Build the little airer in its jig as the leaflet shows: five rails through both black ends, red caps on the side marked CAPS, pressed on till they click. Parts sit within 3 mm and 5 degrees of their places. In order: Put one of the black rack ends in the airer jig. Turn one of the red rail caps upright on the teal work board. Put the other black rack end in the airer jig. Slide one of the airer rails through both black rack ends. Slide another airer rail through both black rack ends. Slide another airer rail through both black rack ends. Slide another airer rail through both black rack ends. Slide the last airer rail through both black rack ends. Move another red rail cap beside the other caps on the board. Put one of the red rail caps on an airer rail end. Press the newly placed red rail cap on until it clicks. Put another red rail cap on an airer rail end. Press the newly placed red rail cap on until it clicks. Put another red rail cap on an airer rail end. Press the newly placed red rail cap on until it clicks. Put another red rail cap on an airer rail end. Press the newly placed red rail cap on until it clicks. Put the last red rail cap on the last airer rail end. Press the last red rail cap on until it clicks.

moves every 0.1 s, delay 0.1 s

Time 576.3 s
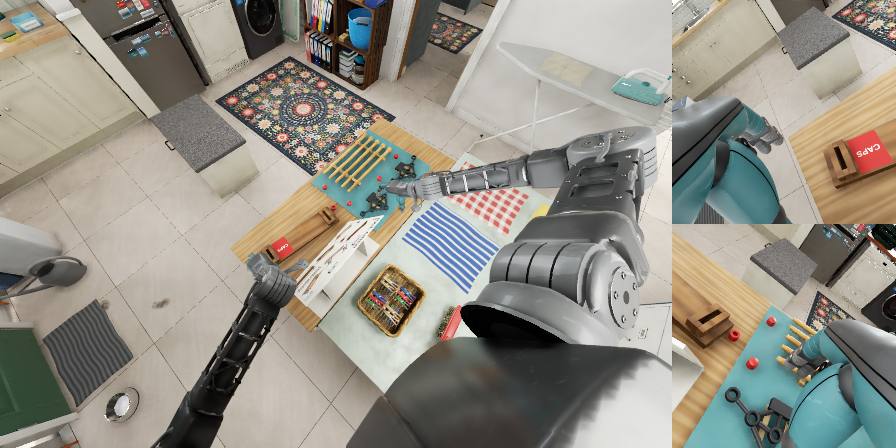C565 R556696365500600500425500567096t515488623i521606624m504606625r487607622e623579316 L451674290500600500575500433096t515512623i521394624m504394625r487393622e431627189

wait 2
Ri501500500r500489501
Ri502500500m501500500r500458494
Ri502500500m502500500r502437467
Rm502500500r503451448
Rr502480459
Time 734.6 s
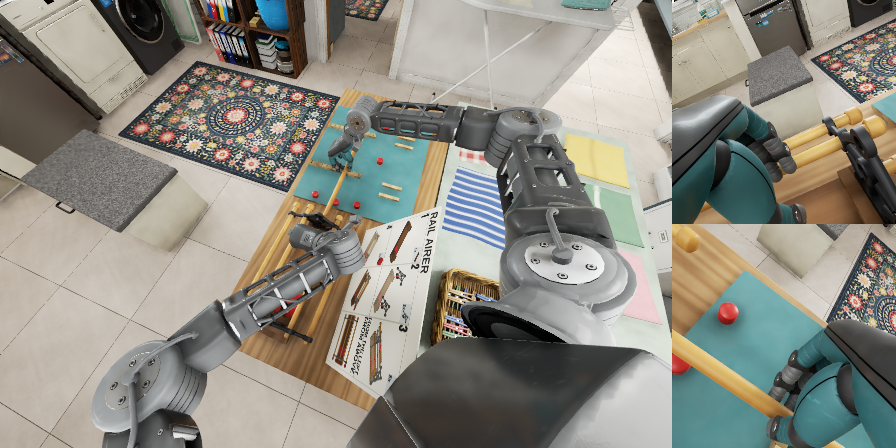C565 R509661378531595489411533531010t514535624i524560625m506559626r490543556e593586335 L481656310496597524593513465028t515475624i523432625m506431626r490460566e437597231

Rt500516494i498494498
Rm500491496
hold
hold
L499498501499502495500e495507493
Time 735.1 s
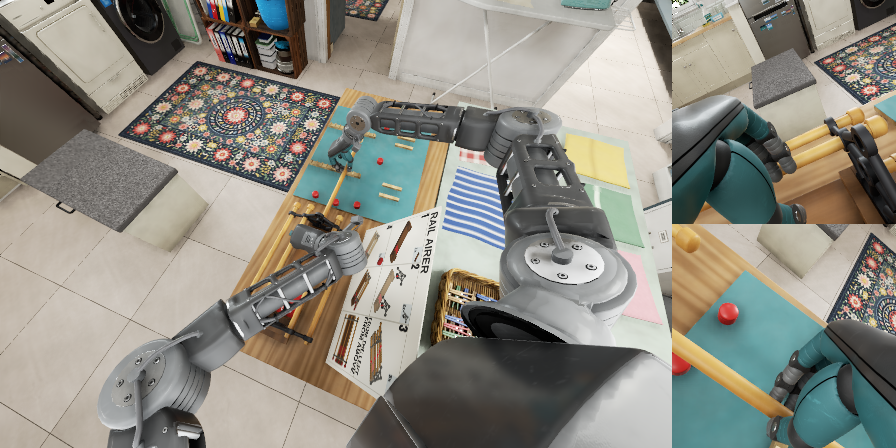C565 R509662378531595489411533531010t514535624i523560625m506559626r490543556e593586335 L481656310495597524593514465028t515475624i523432625m506431626r490460566e439598231

Rt501517494i499493498m500490496 L499497502497503489500e491516486
L498498504495504482500e489519481
L498498505494506478500
L498497506494507476500
L498497506494506477500
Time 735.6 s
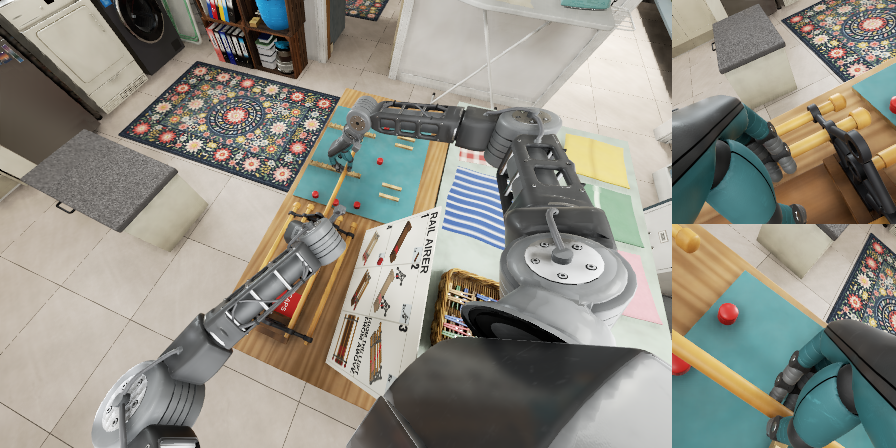C565 R509662378531595489411533531010t515535624i523560625m506559626r490543556e593586335 L482655311524596516589484458028t515475624i523432625m506431626r490460566e434605224

L499498504495504481500
L499499502497503487500
Rt500516494 L499500501499502493500
hold
L500499500500500500500
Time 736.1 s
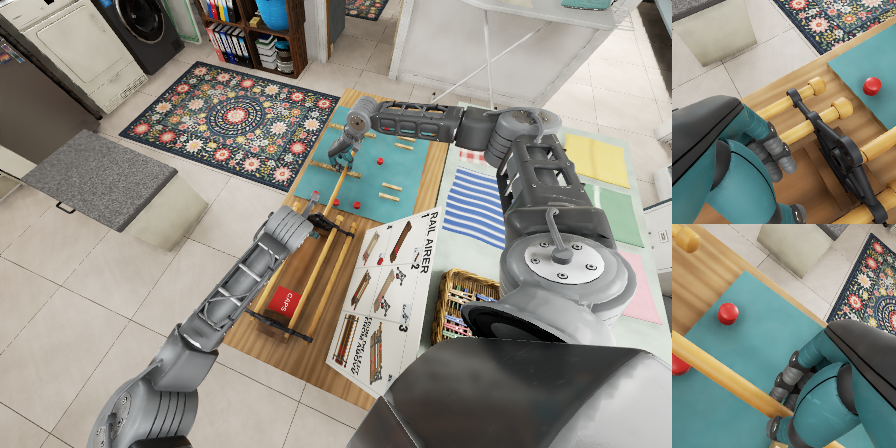C565 R509662378531595489411533531010t514535624i523560625m506559626r490543556e593586335 L482654313549587507579459454028t515475624i523432625m506431626r490460566e431608219

hold
hold
R497502502
R495504505
hold
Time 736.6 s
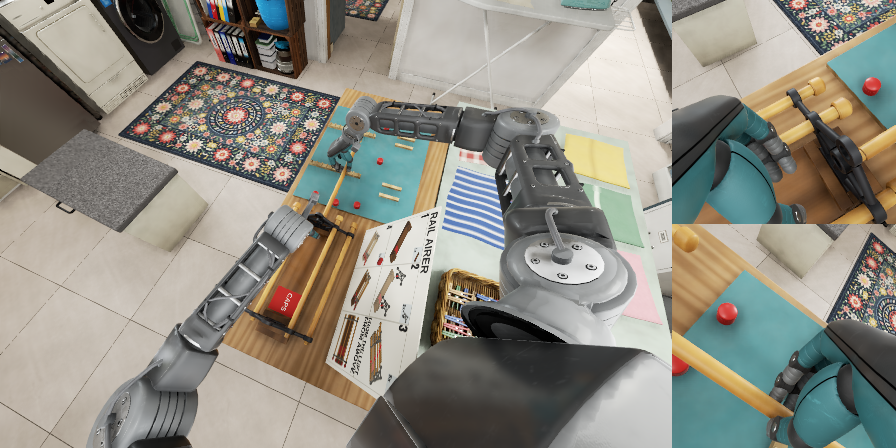C565 R509662379531594489411533531010t514535624i523560625m506559626r490543556e592586335 L482654312549587507579459454028t515475624i523432625m506431626r490460566e431608219

R498500501
R500500500501500500500
hold
hold
L500501499501499505500
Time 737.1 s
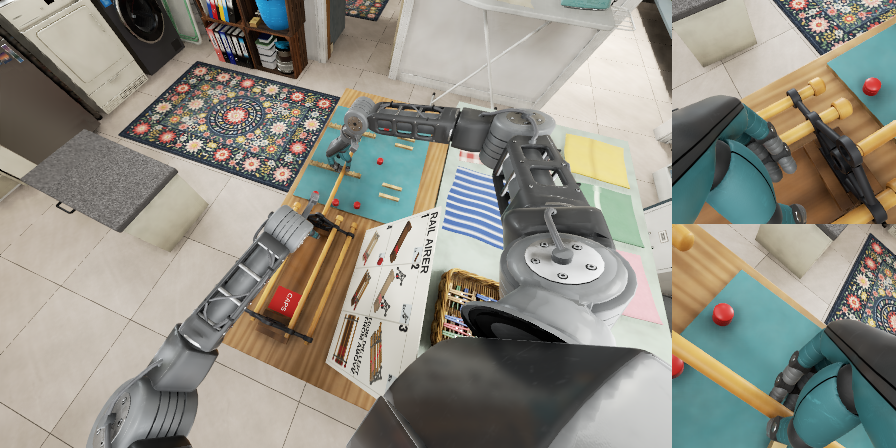C565 R508663379531595489411532531010t514535624i523560625m506559626r490543556e591587335 L482654312549587507579459454028t515475624i523432625m506431626r490460566e431608219

L501502497503497511500
L502503496505495518500
L503503495506494523500e509491515
L503503495506494524500e514495516
L502503495506494523500e519507511
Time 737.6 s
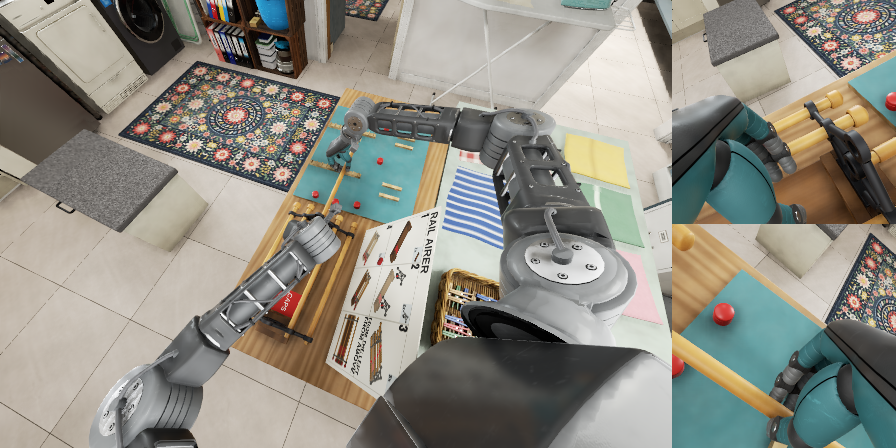C565 R508663379531595489411533531010t514535624i523560625m506559626r490543556e591587335 L482655311520596517590488459028t515475624i523432625m506431626r490460566e433605223

L502503496505495518500e520515506
L502502497504497513500e516514502
L501501498502498507500
L500500500
hold
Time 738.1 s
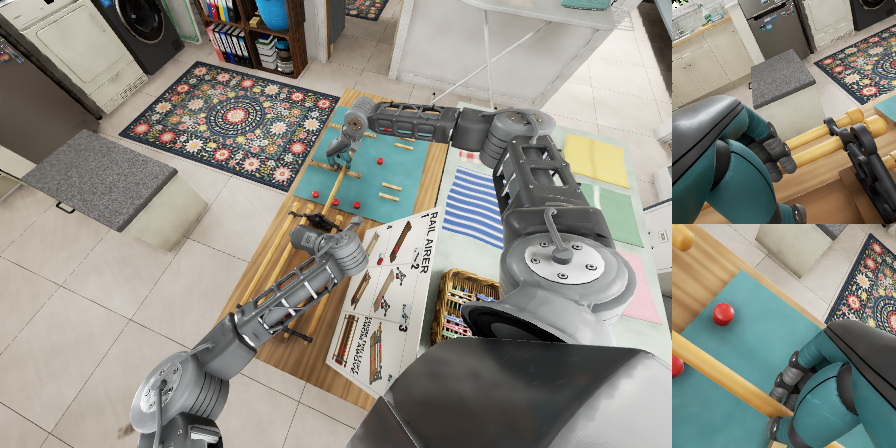C565 R508663379531595489411532531010t514535624i523560625m506559626r490543556e591587335 L482656310495597525593514465028t515475624i523432625m506431626r490460566e441610226

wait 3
R499499500
R499498499
R498498496t501516495i500494498m499490495
R497499493
R497500493
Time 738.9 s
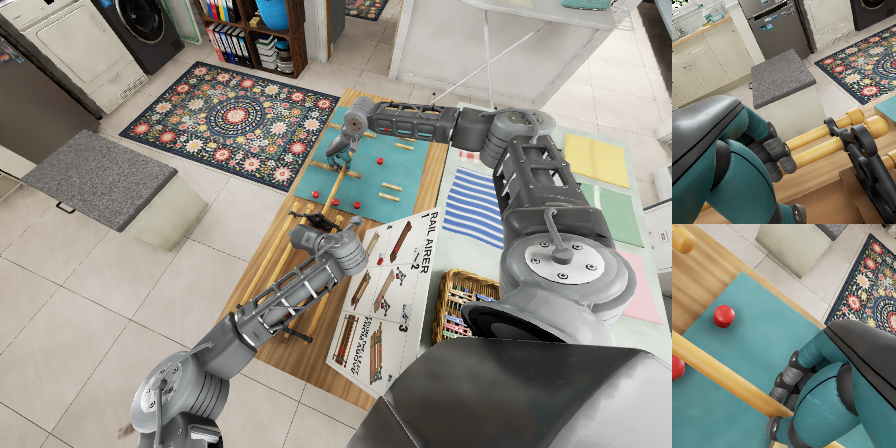C565 R508662378531595489411532531010t514535624i523560625m506559626r490543556e591587335 L481656310495597525593514465028t515475624i523432625m506431626r490460566e441610226

R498500494
R498500495
R498500495
R498500495
R498500495i499495499
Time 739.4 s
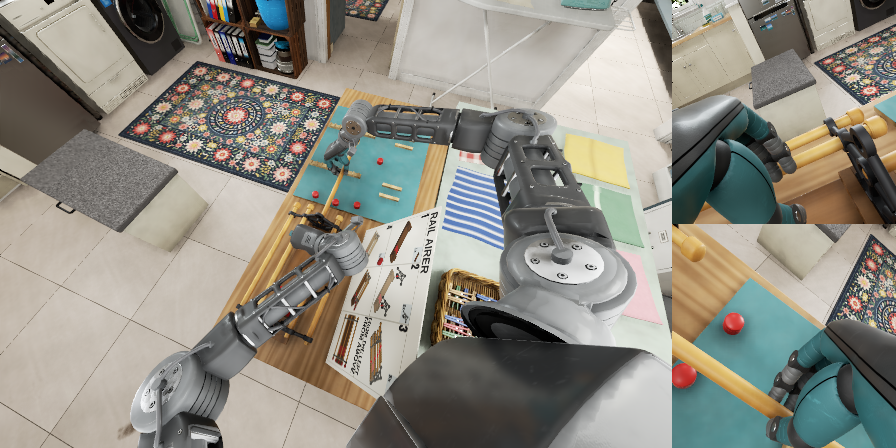C565 R506662375531595490411532531010t515534624i524560625m506559625r490543556e591587335 L481657310495597525593514465028t515475624i523432625m506431626r490460566e441610226

R498500496i499495498m500491496
Rt502516495
Rt502515495
hold
Rt503517495
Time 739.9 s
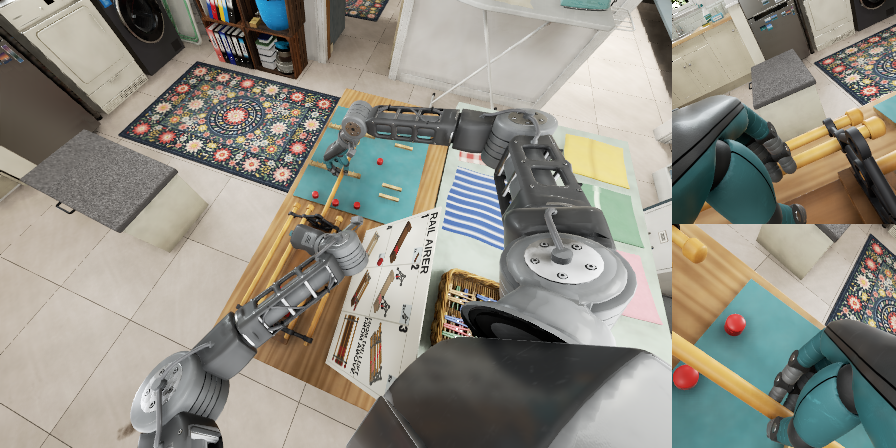C565 R506662375531595490411532532010t514534624i524560625m507559625r490543556e592587335 L481656310495597525593514465028t515475624i523432625m506431626r490460566e441610226

R500500502
R502500508
R504500512
R505500512t502516495m499491496
R503500507t502515495i499496499
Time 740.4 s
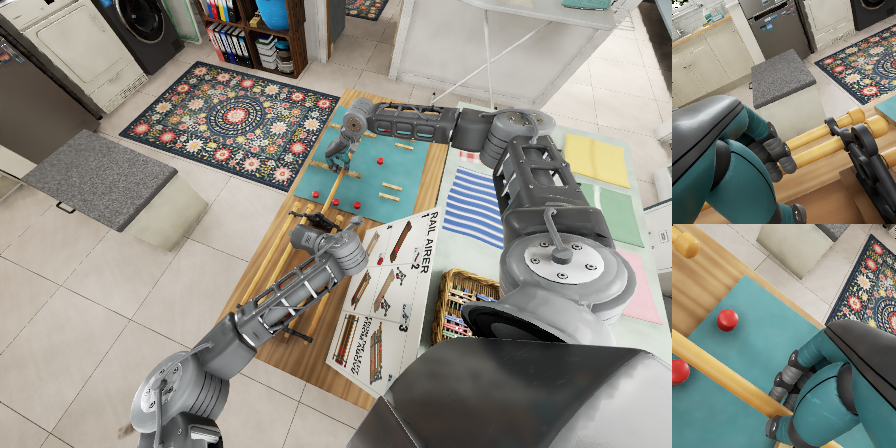C565 R507662378531595489411532531010t515535625i524560625m507559625r490543556e591587335 L481656310495597525593514465028t515475624i523432625m506431626r490460566e441610226

Rt501514495
Rm499492496
R500500501t500513495
Rt500514495i500494498
R501500500t500516495i499493498
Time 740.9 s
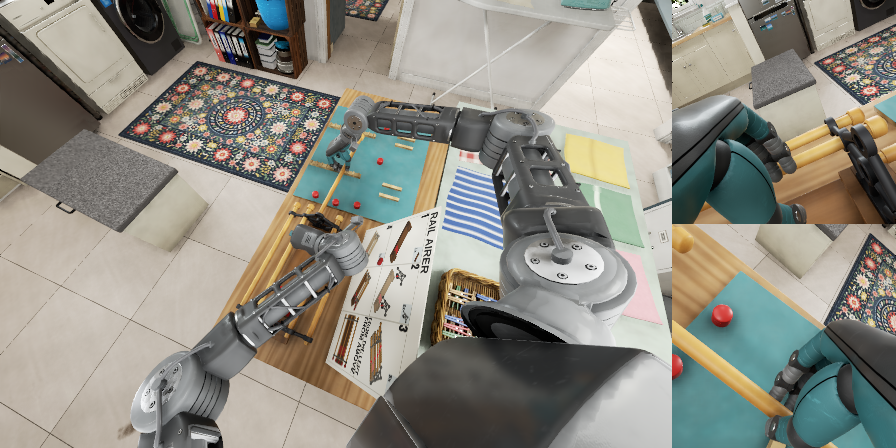C565 R508662379531595489411532531010t516535624i524561625m506559625r490543556e591587335 L481657310495597525593514465028t515475624i523432625m506431626r490460566e441610226

R504498499498497501500t501518493m500491496
R506497498496495502500i499493498
R505498499497497501500
hold
hold
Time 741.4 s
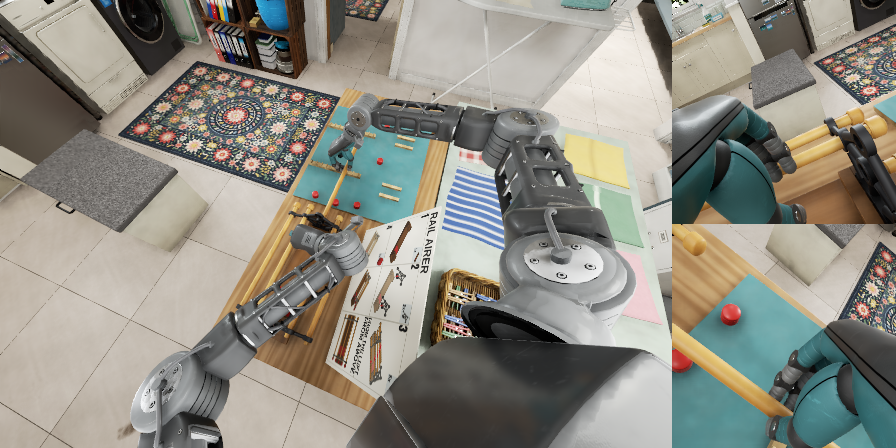C565 R510662379530595487409532526010t515535624i524561625m506559625r490543556e592587335 L481657310495597525593514465028t515475624i523432625m506431626r490460566e441610226

L500499501498502495500
L500498502497503489500
L498498504495504483500
L497497505494506478500
L497497506493507476500
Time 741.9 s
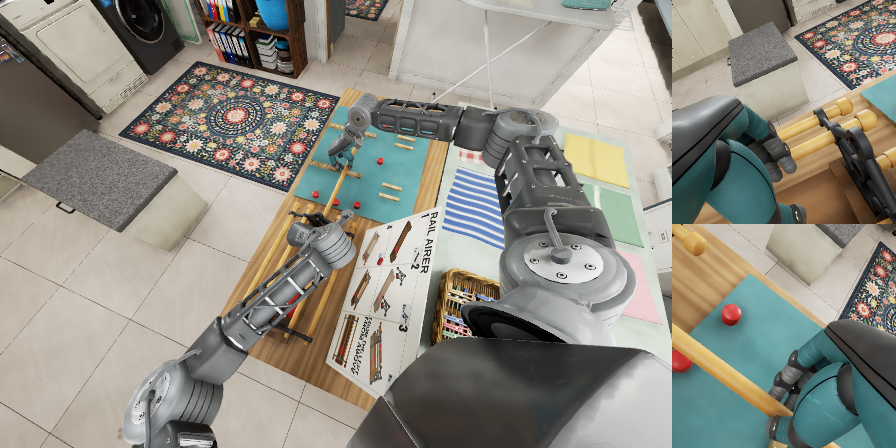C565 R510662379530595487409532526010t515535624i524561625m506559625r490543556e592587335 L482656311515597518592493460028t515475624i523432625m506431626r490460566e438611224

L497497505494506476500
L498497504496504481500
L499498503497503487500
L500499502498502494500
hold
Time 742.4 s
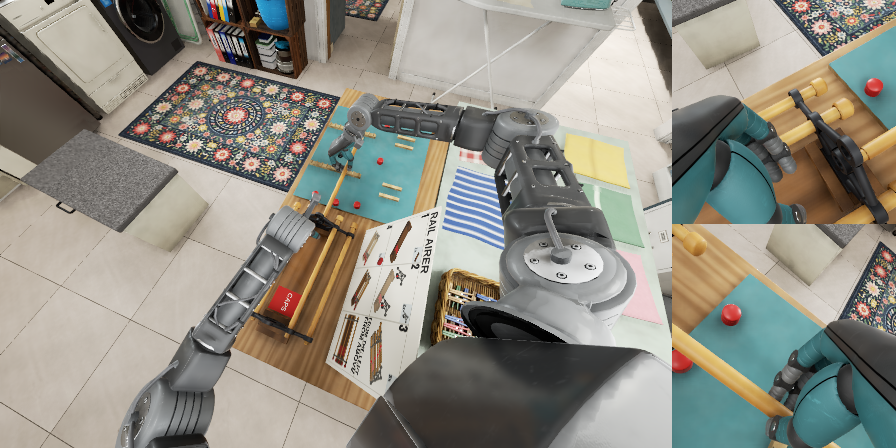C565 R510662379530595487409532526010t515535624i524561625m506559625r490543556e592587335 L482654313548587507580460455028t515475624i523432625m506431626r490460566e435614218

hold
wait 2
R497500501
R495500501t500518493i498492497m499490496
R495500499
R498500498e499498501
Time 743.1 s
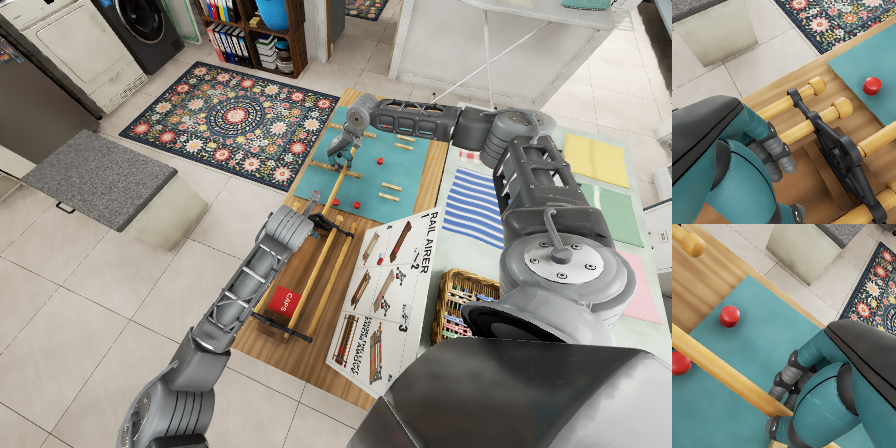C565 R508662379530595487409532526010t515535624i524560625m506559625r490543556e591587335 L482654313548587507579460455028t515475624i523432625m506431626r490460566e435614218

R499500496t501519493e500496501
R498499495t501520493i499492497
R498499494
R499500494
hold
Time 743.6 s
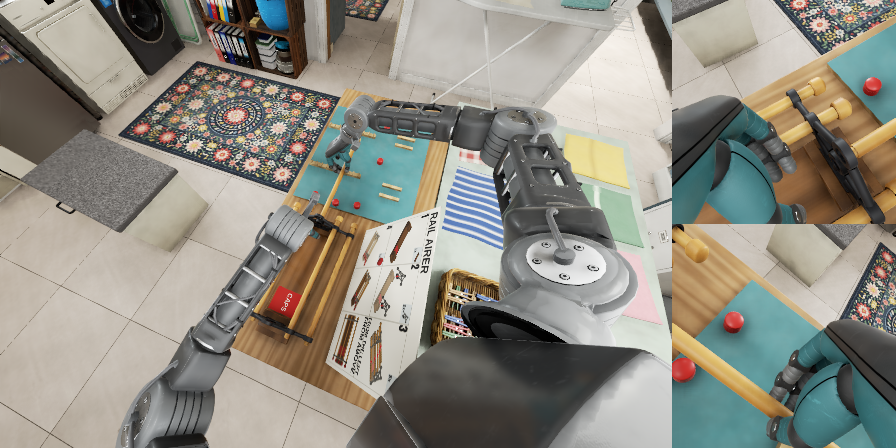C565 R507661377530595487409532526009t514535624i523560625m505559625r490543556e591586335 L482654313548587507579460455028t515475624i523432625m506431626r490460566e435614218

R498501496
hold
hold
R500500500
R501500504
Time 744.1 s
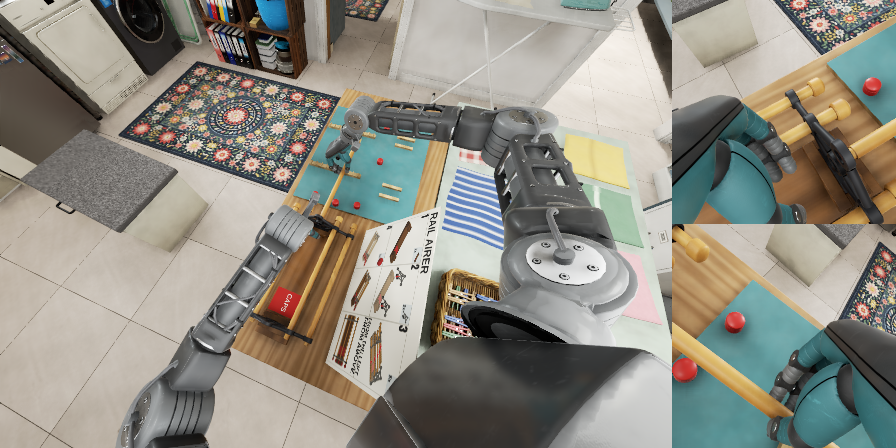C565 R507661377530595488409532527009t514535624i523560625m505559625r490543556e591586335 L482654313548587507579460455028t515475624i523432625m506431626r490460566e435614218

R502501506
R502500507
R502500505t501519493
hold
hold
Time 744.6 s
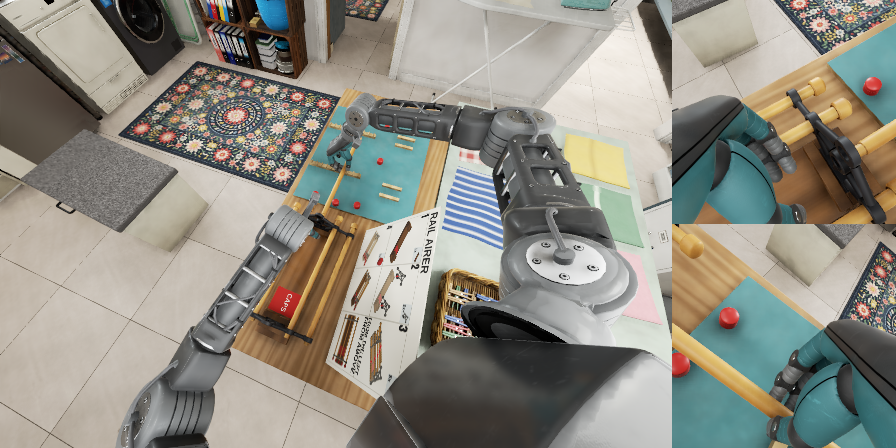C565 R508662379530595487409532526009t514535624i524560625m505559626r490543556e591586336 L482654313548587507579460455028t515475624i523432625m506431626r490460566e435614218

R502500498502502499500
R503501497503503499500
hold
hold
hold
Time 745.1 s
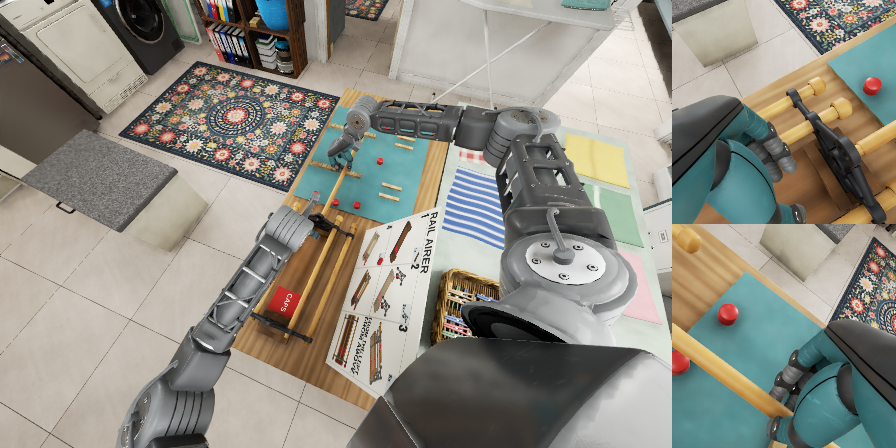C565 R509662378530595489410532529009t514535624i524560625m505559626r490543556e592586335 L482654313548587507579460455028t515475624i523432625m506431626r490460566e435614218

L500501499502499505500
L501501497503497511500e499495504
L502502495504495517500
R500499500501500500500 L501503494506494522500
L502504494507494524500
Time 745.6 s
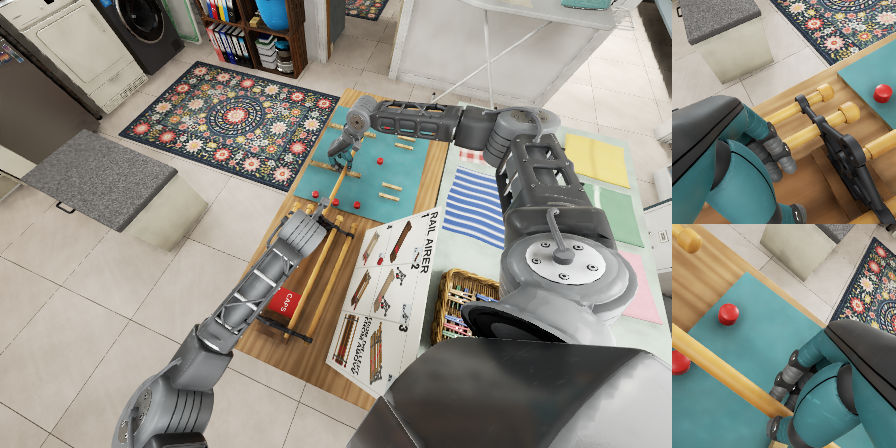C565 R509662378530595489410532529009t514535624i524560625m505559626r490543556e592586335 L482655312534593512586474457028t515475624i523432625m506431626r490460566e435612220

L503503495506494523500
L502502496505495518500
L501502497504497513500
L500502498502499507500
hold
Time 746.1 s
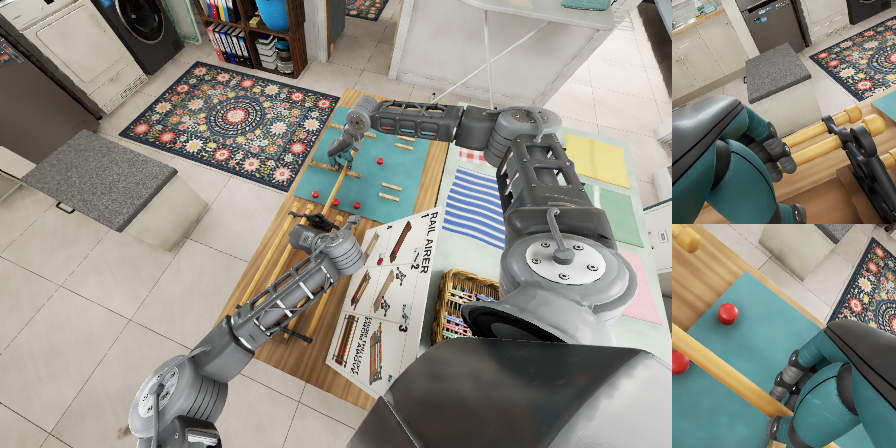C565 R509662378530595490410532530009t514535624i524560625m505559626r490543556e592586335 L481656309497597524593512464028t515475624i523432625m506431626r490460566e440611225

R500500500
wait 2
R500501499
R499502498
R498501496
R497500493
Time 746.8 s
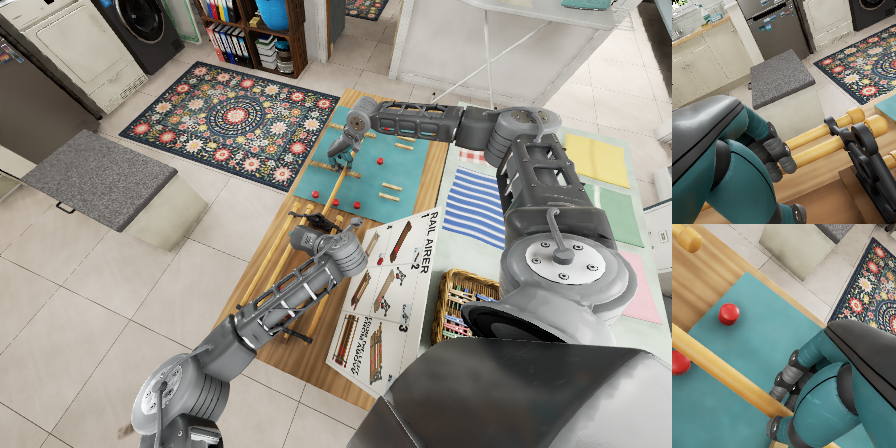C565 R509662378530595490410532530009t514535624i524560625m505559626r490543556e592586335 L481657309495597525593514465028t515475624i523432625m506431626r490460566e441611225

R497500493
R497501493
R497500495
R498499496
R498499496
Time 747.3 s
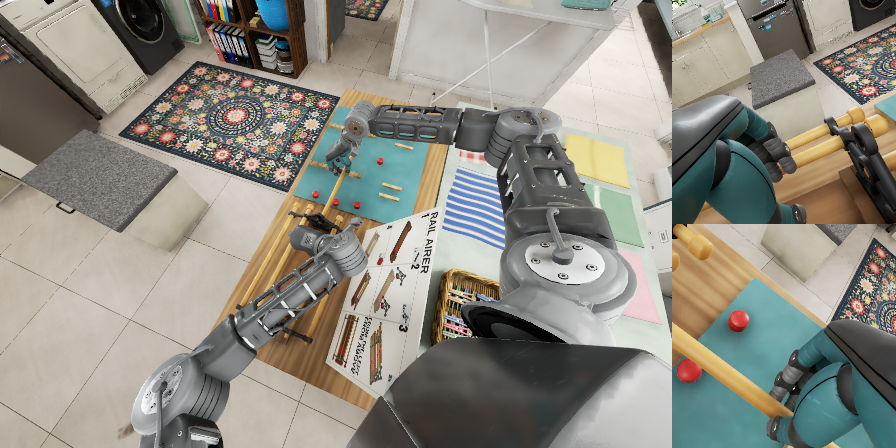C565 R508662375530595490410532530009t514535624i524560625m505559626r490543556e593586335 L481657309495597525593514465028t515475624i523432625m506431626r490460566e441611225

R498500495
hold
R498501496499500500500
hold
R498500498
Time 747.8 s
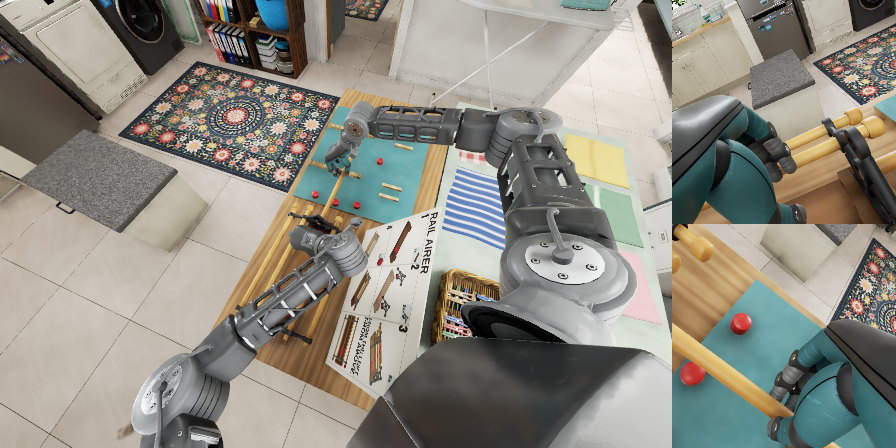C565 R507662373530595490410532530009t514535624i523560625m505559626r490543556e593586335 L481657309495597525593514465028t515475624i523432625m506431626r490460566e441611225

hold
R499500499
R500500501
R501500502
R501500503
R502500503
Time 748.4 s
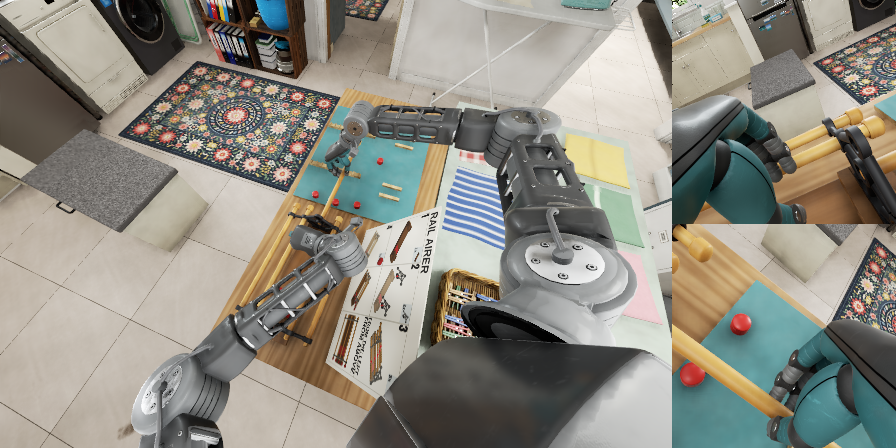C565 R507662374530595489410532530009t514535624i523560625m505559626r490543556e592586335 L481657309495597525593514465028t515475624i523432625m506431626r490460566e441611225

hold
R500500500
hold
hold
L500499501499500497500
L499498502497502492500
